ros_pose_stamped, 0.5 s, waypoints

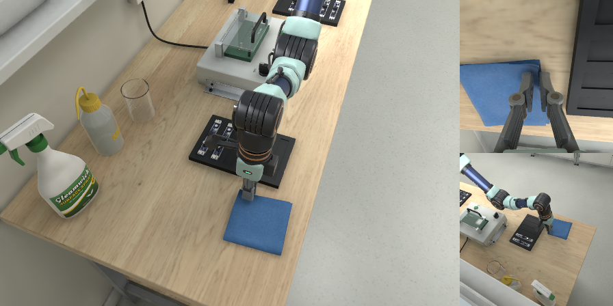R 493 -241 22, 10 -5 -99, -89 45 -12, 8. Base. Camera 875 -313 703, -59 4 -81, 9 100 -1
pose: {position: {x: 0.4928, y: -0.2415, z: 0.0218}, orientation: {x: -0.524, y: 0.850, z: -0.049, w: 0.030}}
gripper: {position: 0.0080}
base: {forward: 0.0000, left: 0.0000, turn_left: 0.000}

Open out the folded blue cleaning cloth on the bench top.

pose: {position: {x: 0.4981, y: -0.2438, z: 0.0223}, orientation: {x: -0.524, y: 0.850, z: -0.050, w: 0.031}}
gripper: {position: 0.0054}
base: {forward: 0.0001, left: 0.0002, turn_left: 0.000}
